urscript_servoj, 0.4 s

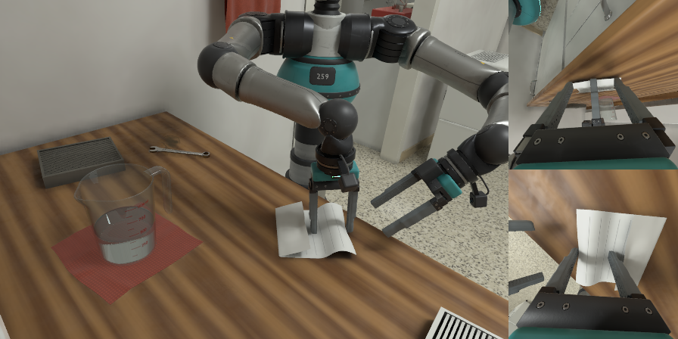R joints 89 17 -98 77 -86 77 58, 463 -1 917, 0 9 -100, 3 -100 -9, 59. L joints 69 49 -75 84 117 -65 -66, 461 95 948, 1 -71 -70, 100 2 0, 80. Torso joints 251. Camera 1064 -143 1390, -86 -2 -51, -4 100 3
servoj([1.5491, 0.3021, -1.7128, 1.3502, -1.5088, 1.3406, 1.0054]) # right
rq_move(66) # right
servoj([1.2045, 0.8603, -1.3021, 1.4730, 2.0401, -1.1269, -1.1461]) # left
rq_move(0) # left
set_torso([0.251])

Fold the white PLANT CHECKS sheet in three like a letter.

servoj([1.4567, 0.4937, -1.5962, 1.4332, -1.4089, 1.1912, 0.8525]) # right
rq_move(65) # right
servoj([1.1903, 0.8025, -1.3638, 1.4882, 2.0008, -1.0180, -1.0939]) # left
